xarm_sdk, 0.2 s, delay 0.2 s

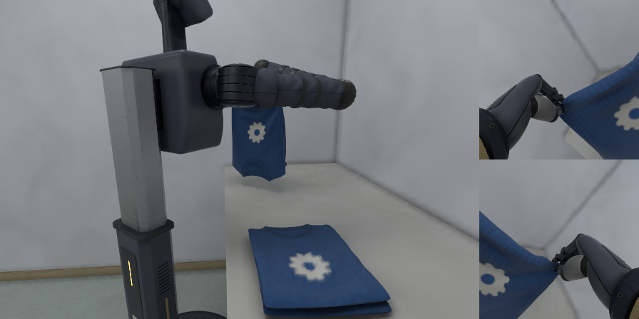R 551 -79 441, 50 5 -86, 86 9 50, 0, tips 14 38 124, 22 51 126, 1 51 126, -13 47 122, -27 49 109. L 540 154 442, 50 -3 -87, -87 5 -50, 2, tips 17 -36 125, 22 -53 126, 4 -52 126, -13 -47 122, -28 -48 109. Base. Camera -482 -643 447, 77 59 -23, 60 -80 -2
right.set_servo_cartesian([551.0, -79.4, 441.5, 149.8, 0.1, 95.8])
right.set_gripper_position(0)
right.move_thumb(13.5, 38.0, 124.1)
right.move_index(22.0, 51.4, 126.0)
right.move_middle(1.5, 51.3, 126.4)
right.move_ring(-12.7, 46.7, 122.0)
right.move_little(-27.2, 49.0, 109.0)
left.set_servo_cartesian([540.1, 153.6, 441.5, -150.2, 0.1, -93.2])
left.set_gripper_position(13)
left.move_thumb(16.9, -35.8, 124.6)
left.move_index(22.0, -52.9, 126.5)
left.move_middle(3.8, -51.7, 125.7)
left.move_ring(-12.5, -46.8, 121.8)
left.move_little(-28.0, -48.4, 109.5)
base.move(0.0, 0.0, 0.0)

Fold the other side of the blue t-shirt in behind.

right.set_servo_cartesian([551.1, -79.4, 441.7, 149.8, 0.1, 95.8])
right.move_thumb(20.1, 75.0, 104.1)
right.move_index(18.0, 27.5, 113.7)
right.move_middle(5.2, 37.9, 118.8)
right.move_little(-27.5, 49.4, 109.0)
left.set_servo_cartesian([539.9, 153.7, 441.8, -150.1, 0.1, -93.2])
left.set_gripper_position(0)
left.move_thumb(20.3, -73.7, 105.1)
left.move_index(18.1, -27.4, 114.3)
left.move_middle(4.9, -39.9, 119.3)
left.move_ring(-12.5, -47.5, 121.7)
left.move_little(-27.9, -48.4, 109.5)
base.move(0.0, 0.0, -1.3)
